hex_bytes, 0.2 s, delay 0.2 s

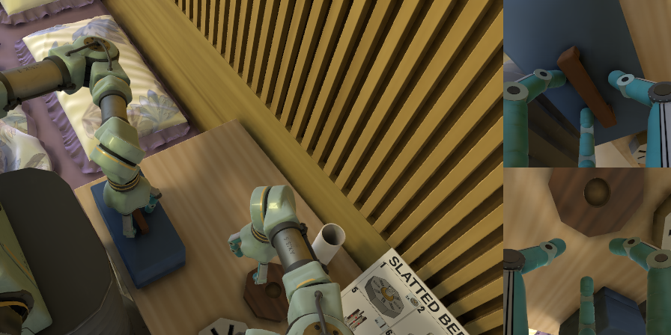R 122 882 362, 0 100 0, -80 0 -60, 57, tips 0 -36 146, 31 19 146, -32 18 146. L -155 868 447, 1 100 1, 84 -1 55, 56, tips 0 36 147, 31 -18 147, -31 -18 147. Camera 1741, 11 82 57, 99 -13 0

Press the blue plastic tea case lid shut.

80080080080080080099180080080080080080080080080080B7FE81B7FB7F98159BB8008008008008008007F07F6806
